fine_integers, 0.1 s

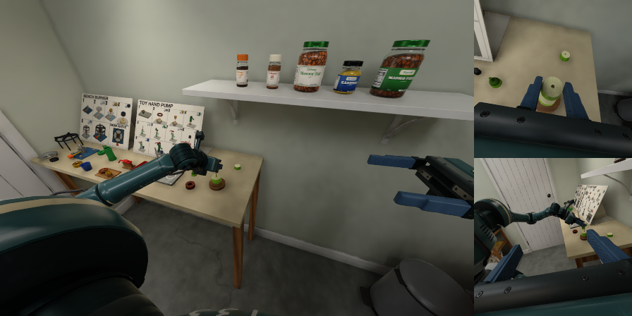R 441 -93 1082, -20 98 -8, 98 20 -5, 110. L 508 372 891, 74 8 -66, 10 -99 0, 37. Base. Camera 106 43 1276, 72 41 -56, 49 -87 0
44052,-9260,108167,-11390,-13211,-9892,11000,50833,37233,89100,-28210,-1471,-12705,3650,0,0,0

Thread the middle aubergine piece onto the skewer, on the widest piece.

44050,-9265,108175,-11390,-13211,-9893,11000,50658,37136,88699,-28213,-1471,-12708,2800,-25,3,-1
